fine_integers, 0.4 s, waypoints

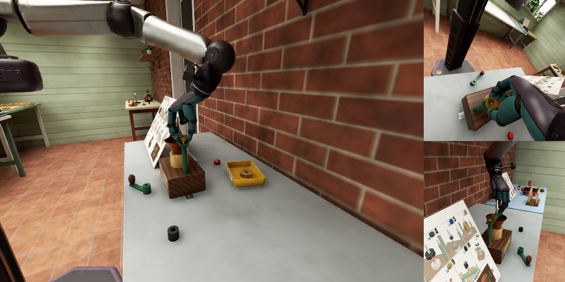R 417 -350 193, 0 -1 -100, -33 94 -1, 21, tips 13 28 124, 24 64 125, 7 64 125, -10 43 56, -22 42 51. Base. Camera 98 -793 348, 67 68 -31, 71 -71 -2
41661,-34957,19336,-5207,30972,-117,2056,1297,2810,12374,2431,6370,12480,655,6363,12520,-1042,4329,5615,-2234,4204,5095,0,0,0

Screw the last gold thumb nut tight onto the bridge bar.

41544,-35100,19162,10981,29421,32,647,1795,4720,11775,2232,5390,12215,610,5570,12242,-976,4180,5648,-2151,4111,5088,-4,-39,-5
